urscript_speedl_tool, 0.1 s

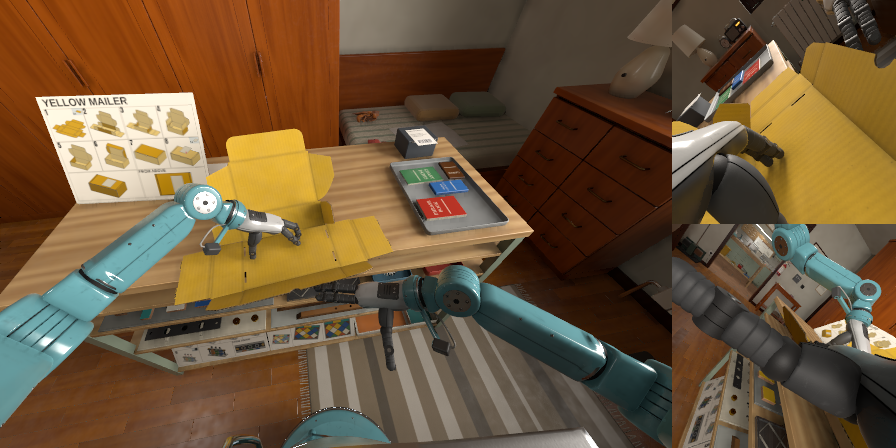R 48 528 209, -31 95 7, -92 -32 22, 96, tips 122 1 32, 27 144 97, 6 151 104. L -159 499 366, 2 100 2, -92 3 -38, 96, tips 17 12 123, 21 -106 124, 2 -109 125. Base. Head -4 48. Camera 1333, 0 74 67, 100 0 0

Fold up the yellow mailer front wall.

speedl(in_tool([-0.094, 0.065, -0.063, 0.19, 0.00, -0.04]), a=5) # right
rq_move(0) # right
set_thumb([0.000, 0.000, 0.000]) # right
set_index([0.000, 0.000, 0.000]) # right
set_middle([-0.007, 0.019, -0.019]) # right
speedl(in_tool([0.000, 0.000, 0.000, 0.00, 0.00, 0.00]), a=5) # left
rq_move(17) # left
set_thumb([-0.004, -0.010, 0.001]) # left
set_index([0.000, 0.000, 0.000]) # left
set_middle([0.000, 0.000, 0.000]) # left
set_base([0.000, 0.000, 0.00])
set_head([0.00, 0.00])
